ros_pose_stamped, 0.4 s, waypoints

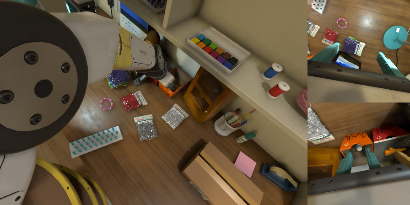R 790 104 857, 55 0 -84, 0 100 0, 38. L 590 348 1039, 0 0 -100, 0 100 0, 110. Camera 409 -117 1393, 42 29 -86, 73 -68 13
right_pose: {position: {x: 0.7898, y: 0.1039, z: 0.8566}, orientation: {x: 0.001, y: 0.958, z: 0.001, w: 0.286}}
right_gripper: {position: 0.0378}
left_pose: {position: {x: 0.5896, y: 0.3483, z: 1.0394}, orientation: {x: 0.000, y: -1.000, z: 0.001, w: 0.001}}
left_gripper: {position: 0.1100}

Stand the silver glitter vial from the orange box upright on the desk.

right_pose: {position: {x: 0.8232, y: 0.1074, z: 0.8006}, orientation: {x: 0.001, y: 0.958, z: 0.001, w: 0.286}}
left_pose: {position: {x: 0.5895, y: 0.3485, z: 1.0393}, orientation: {x: 0.000, y: -1.000, z: 0.000, w: 0.000}}
